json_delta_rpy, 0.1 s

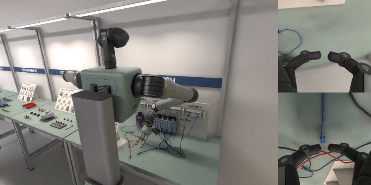R 347 -27 40, -6 26 -96, -100 0 6, 12, tips 0 -15 129, 23 103 129, 0 14 130, -23 102 129. L 460 432 201, 7 -2 -100, 33 94 0, 11, tips 0 15 129, 23 -103 129, 0 -14 130, -23 -103 129. Base. Camera -587 -534 793, 83 47 -31, 48 -87 -5

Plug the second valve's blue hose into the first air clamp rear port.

{"right": {"position": {"x": -0.8, "y": -0.5, "z": -0.8}}, "left": {"position": {"x": -0.1, "y": 0.4, "z": -0.1}}}
